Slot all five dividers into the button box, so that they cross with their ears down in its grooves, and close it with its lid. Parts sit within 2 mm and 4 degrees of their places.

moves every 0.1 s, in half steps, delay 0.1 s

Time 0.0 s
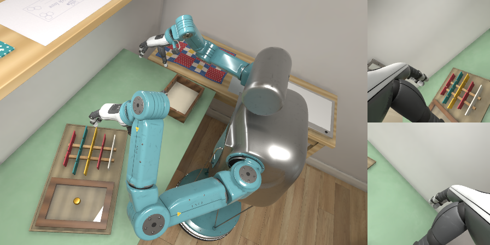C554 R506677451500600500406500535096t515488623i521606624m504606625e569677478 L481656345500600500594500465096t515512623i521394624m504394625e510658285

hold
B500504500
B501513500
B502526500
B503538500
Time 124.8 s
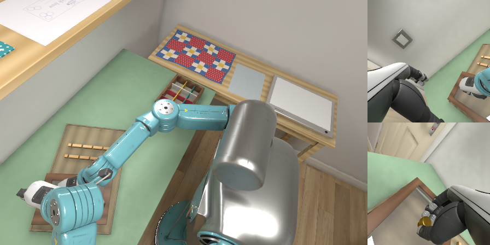C554 R449716311500600500400500494016t515531624i522561625m504562625e519667371 L454656288500600500594500465096t515512623i521394624m504394625e483658228

R520478566500492498500
R521486572500488498500
R521490572500486500500
R523492572500484500500
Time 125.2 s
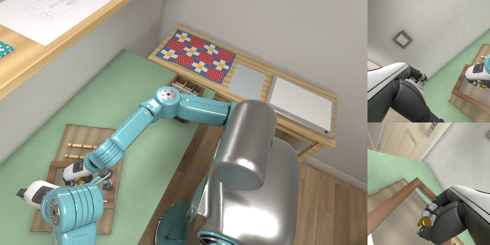C554 R453711323500600500401500489016t515531624i522561625m504562625e521665385 L454656288500600500594500465096t515512623i521394624m504394625e483658228

R523494574500484498500
R523496574498484498500
R523498574498484500500e536500572
R523498574500486500500
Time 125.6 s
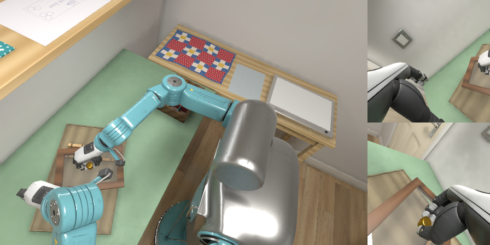C554 R458710338500600500403500478016t515531624i522561625m504562625e527667402 L454656288500600500594500465096t515512623i521394624m504394625e483658228

R523498572500486500500
R524498568500484498500
R526498569500484498500
R528498569500484500500
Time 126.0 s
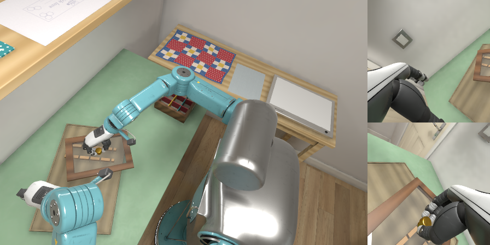C554 R463709354500600499406499467016t515531624i522561625m504562625e536667416 L454656288500600500594500465096t515512623i521394624m504394625e483658228

R530498567500486500500e549498552
R532498568500486500500
R532498568500484500500
R534500568500484500500
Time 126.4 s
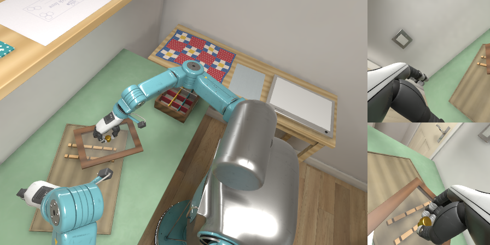C554 R470709368499600499410499457016t515531624i522561625m504562625e546668427 L454656288500600500594500465096t515512623i521394624m504394625e483658228

R534500568500484498500
R532498568500486498500
R532498568498486500500
R535500566498484500500t503517495m500494498
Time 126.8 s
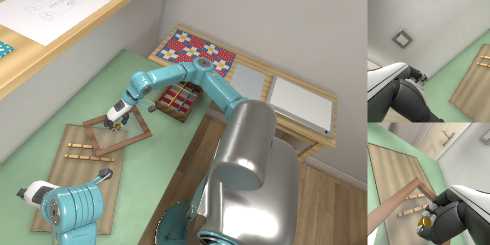C554 R477709383500600499416499446016t515531624i522561625m504562625e558669435 L454656288500600500594500465096t515512623i521394624m504394625e483658228

R537500566500484498500e549496524
R537498566500486498500
R537498566500486500500
R537498564500484500500
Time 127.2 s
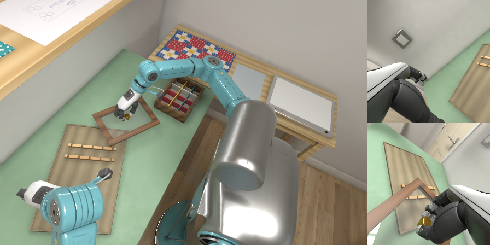C554 R485709397500600498422499437016t516531624i522561625m504561625e568669440 L454656288500600500594500465096t515512623i521394624m504394625e483658228

R539498563500484500500
R541498561500484500500
R545498563500484498500
R545498563500486498500
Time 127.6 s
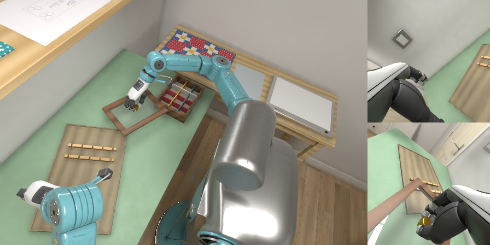C554 R493709410499600498430498429016t516531624i522561625m504561625e578670443 L454656288500600500594500465096t515512623i521394624m504394625e483658228

R545498561500486500500e537490508
R548500558500484500500
R548500558500484500500
R548500556500484498500
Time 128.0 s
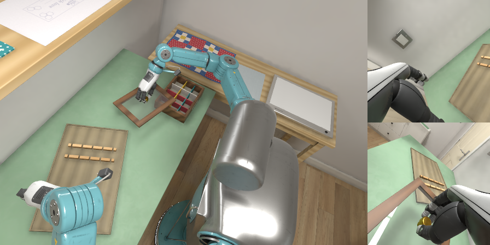C554 R503709423500600498438498421016t517531624i522561625m504561625e586669444 L454656288500600500594500465096t515512623i521394624m504394625e483658228

R553498552500486498500
R559500549500486498500
R562500546500484500500t501517495i499488496
R562498544500484500500
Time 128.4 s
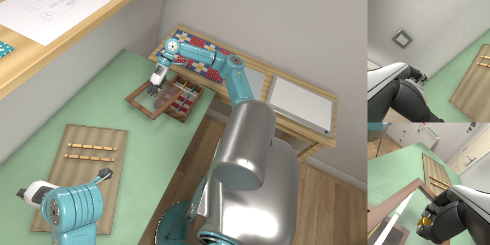C554 R515709434500600498447498415016t517531624i522561625m504561625e593668445 L454656288500600500594500465096t515512623i521394624m504394625e483658228

R565498536500488498500
R568498531500490498500
R569500525
R567502522
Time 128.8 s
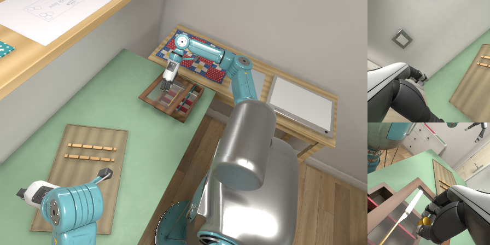C554 R529709442500600498456498410016t516531624i522561625m504561625e602667445 L454656288500600500594500465096t515512623i521394624m504394625e483658228

R561504521
R553508522
R542512518
R532514513
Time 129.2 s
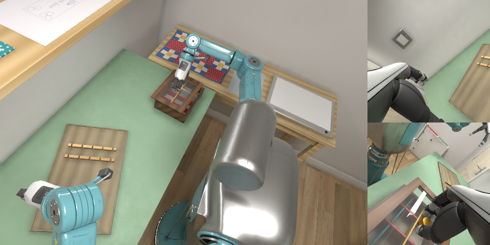C554 R543711448501600498456498410016t516531624i522561625m504561625e614664443 L454656288500600500594500465096t515512623i521394624m504394625e483658228

R519514507
R510514503
hold
hold
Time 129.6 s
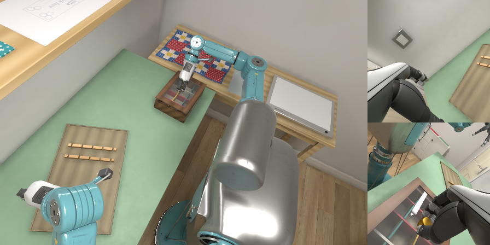C554 R546714449501600498456498410016t516531624i522561625m504561625e616663442 L454656288500600500594500465096t515512623i521394624m504394625e483658228

Rt500517494
hold
hold
R500500500502498502500
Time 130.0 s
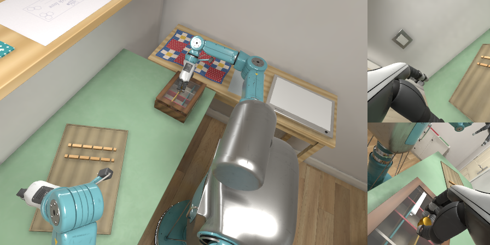C554 R547714449501600498456498410016t516531624i522561625m504562625e616663442 L454656288500600500594500465096t515512623i521394624m504394625e483658228

R498502500501498504500
R498504500501498504500
R498504500
R500506500
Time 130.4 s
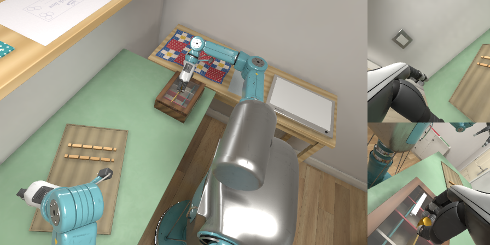C554 R546715449499600499457498410016t515531624i522561625m504562625e616663442 L454656288500600500594500465096t515512623i521394624m504394625e483658228

R500506500500500502500
R500506498
R500504498
hold
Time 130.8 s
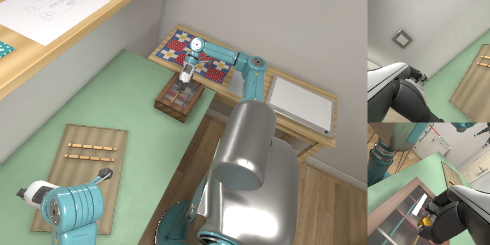C554 R546716449498600499458498409016t515531624i522561625m504562625e616663442 L454656288500600500594500465096t515512623i521394624m504394625e483658228

hold
hold
R502500500500502500500
hold
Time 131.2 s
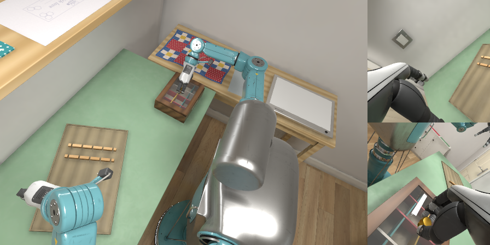C554 R546717449498600499458498409016t515531624i522561625m504562625e616663442 L454656288500600500594500465096t515512623i521394624m504394625e483658228

R502500500500504500500
R500500500500504500500
R500500500
hold
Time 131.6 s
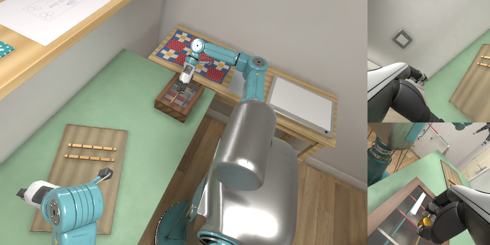C554 R546717449498600499455498411016t515531624i522561625m504562625e617663442 L454656288500600500594500465096t515512623i521394624m504394625e483658228

hold
hold
R500500500
R500502500500502502500
hold
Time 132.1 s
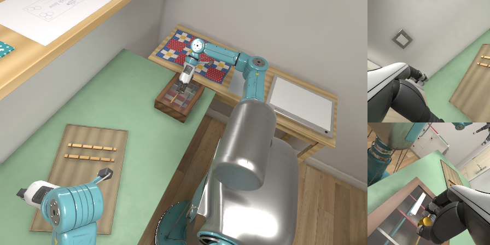C554 R546717449498600499455498411016t515531624i522561625m504562625e617663442 L454656288500600500594500465096t515512623i521394624m504394625e483658228

R502502500
R502504500
hold
hold
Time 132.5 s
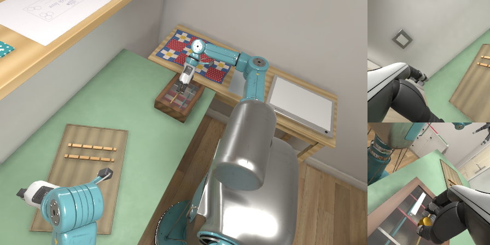C554 R546718449497600498455497411016t515531624i522561625m504562625e618663442 L454656288500600500594500465096t515512623i521394624m504394625e483658228

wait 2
R500500500
R500502500
R500504500
R500506500
R500508500
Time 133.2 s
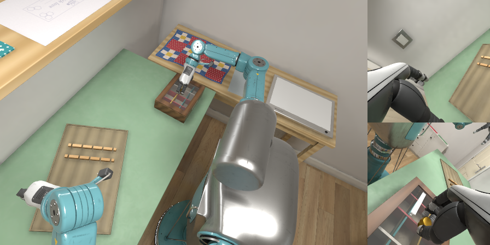C554 R546719449497600498454497411015t515531624i522561625m504562625e618663442 L454656288500600500594500465096t515512623i521394624m504394625e483658228

hold
Rt502517495
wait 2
R498502500
R498500500t502513497i499491497m501496499
Rt500505499i500497499m500498500
Rt500499500i500501500m500501500
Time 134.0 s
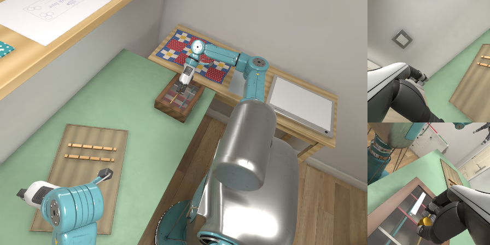C554 R546719449497600499454497411017t516530624i522561625m504562625e617663442 L454656288500600500594500465096t515512623i521394624m504394625e483658228

Ri500501500
Rt500499500i500502500m500502500
Rt500498500i500502500m500503500
Rt500495500i500507500m500506500
Rt499488500i500512500m500511500
Rt500491500i499511500m500510500
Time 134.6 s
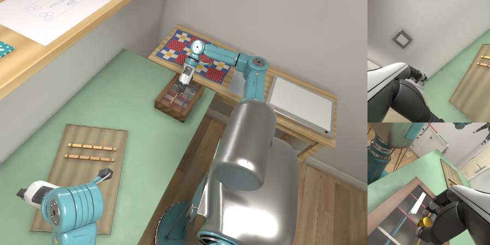C554 R546719449497600499454497411024t516526624i522565625m504566625e617663442 L454656288500600500594500465096t515512623i521394624m504394625e483658228

hold
hold
hold
R500498500t500499500i500501500m500501500
R500486500
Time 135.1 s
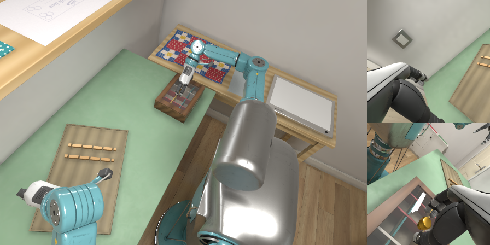C554 R546719449497600498454497411044t515518624i521576625m504576625e617663442 L454656288500600500594500465096t515512623i521394624m504394625e483658228

R500472500t500498500i500502500m500502500
R500460500t500493500i500507500m500507500
R502454500t500498500i500502500m500502500
R500452500500506498500t500494500i500505500m500506500
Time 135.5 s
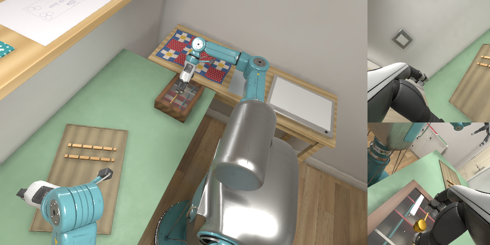C554 R546714449497600499454497411049t515515624i521579625m504579625e618662442 L454656288500600500594500465096t515512623i521394624m504394625e483658228

R498452500500512498500t500498500i500502500m500502500
R491452495500514498500t500492500i500507500m500507500
R481454489500514498500t500498500i500502500m500502500
R476462482501514496500t500494500i500506500m500506500
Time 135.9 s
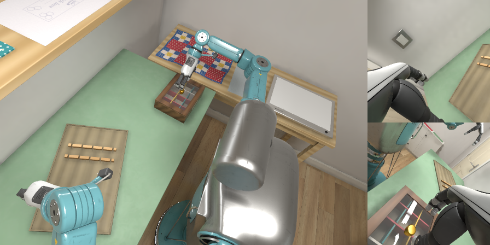C554 R546703449498600499448498414060t515510624i521584626m504584625e619661441 L454656288500600500594500465096t515512623i521394624m504394625e483658228

R475466480501514496500t500497500i500502500m500503500
R474470482500514498500t500492500i500507500m500507500
R478476485500510500500t500488500i500511500m500511500
R487486492500506500500t500485499i500515499m500515500
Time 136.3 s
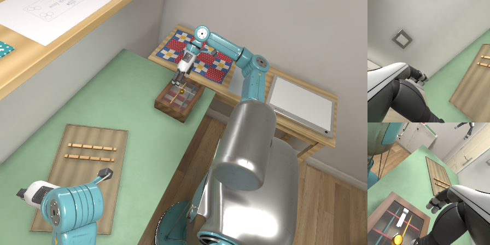C554 R540696445500600500440500420071t515504625i521590626m504590626e616662442 L454656288500600500594500465096t515512623i521394624m504394625e483658228

R496494497t500489498i500511498m500512499
hold
Rm501503500
hold
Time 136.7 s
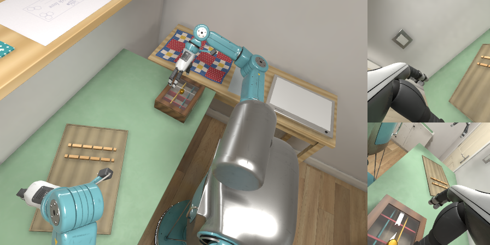C554 R539694444500600500438500422096t515489623i521603625m504605625e615662442 L454656288500600500594500465096t515512623i521394624m504394625e483658228

Rt500499500
hold
hold
hold
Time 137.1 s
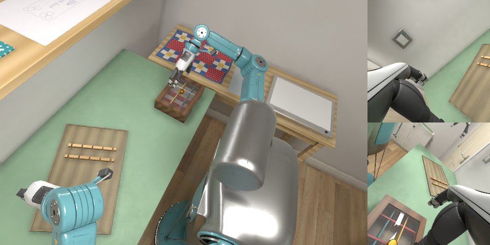C554 R539694444500600500438500422096t515487623i521601626m504607625e615662442 L454656288500600500594500465096t515512623i521394624m504394625e483658228

hold
hold
hold
hold
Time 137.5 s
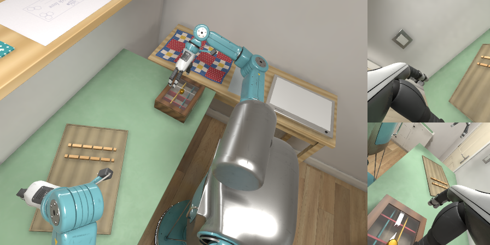C554 R539694444500600500438500422096t515488623i521601626m504607625e615662442 L454656288500600500594500465096t515512623i521394624m504394625e483658228

hold
hold
hold
hold
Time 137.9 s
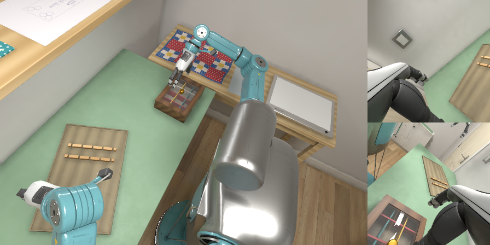C554 R539694444500600500438500422096t515488623i521601626m504607625e615662442 L454656288500600500594500465096t515512623i521394624m504394625e483658228

done
